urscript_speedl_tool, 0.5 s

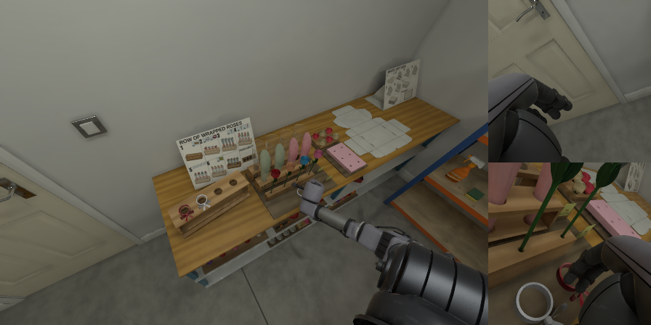R 330 868 478, -2 100 5, 60 -3 80, 67, tips 15 6 124, 24 88 125, 5 87 125, -11 40 66, -27 38 59. L -474 691 -131, 0 100 0, 74 0 -67, 96, tips 15 12 123, 26 -105 124, 5 -106 125, -16 -106 122, -40 -102 103. Base. Head -48 52. Camera 944, 0 79 61, 100 0 0

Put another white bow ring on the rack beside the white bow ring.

speedl(in_tool([0.035, 0.036, 0.052, 0.00, 0.00, 0.00]), a=5) # right
rq_move(78) # right
set_thumb([0.000, 0.000, 0.000]) # right
set_index([0.000, 0.000, 0.000]) # right
set_middle([0.000, 0.000, 0.000]) # right
set_ring([0.000, 0.000, 0.000]) # right
set_little([0.000, 0.000, 0.000]) # right
speedl(in_tool([0.000, 0.000, 0.000, 0.00, 0.00, 0.00]), a=5) # left
rq_move(0) # left
set_thumb([0.000, 0.000, 0.000]) # left
set_index([0.000, 0.000, 0.000]) # left
set_middle([0.000, 0.000, 0.000]) # left
set_ring([0.000, 0.000, 0.000]) # left
set_little([0.000, 0.000, 0.000]) # left
set_base([0.000, 0.000, 0.000])
set_head([0.00, 0.00])
